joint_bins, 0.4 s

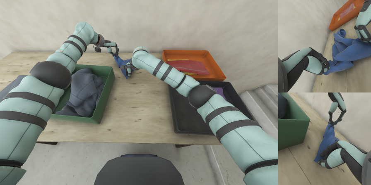R joints 81 19 -48 72 69 -82 71, 635 69 816, -13 22 -97, 96 28 -6, 9, tips 13 29 104, 18 50 106, 3 50 105. L joints 94 29 -37 20 109 -73 -31, 771 159 867, 9 -11 -99, -64 76 -14, 0, tips 14 -35 103, 17 -47 105, 3 -47 104. Torso joints 139. Base. Head 0 40. Camera 214 1 1238, 56 0 -83, 0 -100 0

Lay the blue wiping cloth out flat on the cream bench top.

119 143 128 156 133 115 137 29 128 128 128 128 128 128 128 128 128 128 128 128 128 128 128 128 0 128 128 128 128 128 128 128 128 128 128 128 128 128 128 128
